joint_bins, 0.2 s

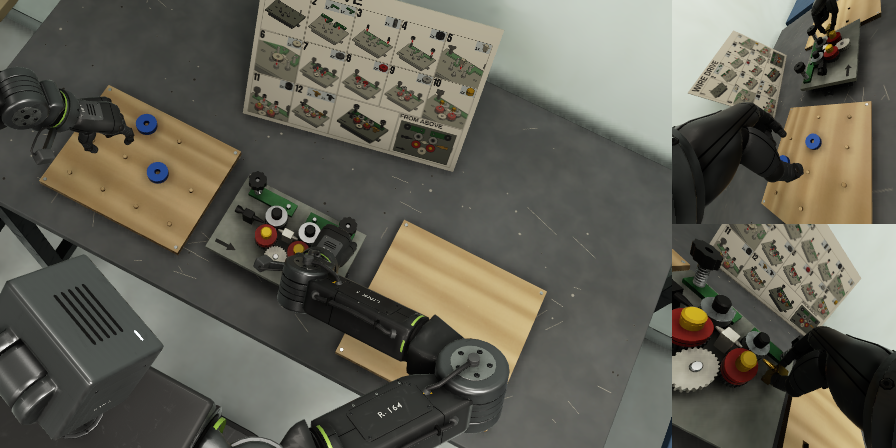R joints 80 42 -113 121 22 -74 100, 479 -121 73, 11 -3 -99, 99 0 11, 3, tips 13 29 104, 13 50 105, 5 38 53, -9 36 47, -19 36 43. L joints 77 81 -91 119 87 -42 -9, 449 277 147, 0 0 -100, -71 70 0, 28, tips 12 -12 104, 12 -67 105, 5 -37 62, -8 -34 55, -18 -33 50. Torso joints 807. Base. Camera 34 -251 1396, 35 10 -93, 46 -89 8

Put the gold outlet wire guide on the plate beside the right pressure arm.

126 127 128 126 126 129 129 0 128 128 128 128 128 128 128 128 128 128 128 128 128 128 128 128 128 128 128 128 128 128 89 128 128 128 128 128 128 128 128 128 128 128 128 128 128 128 128 128 128 128
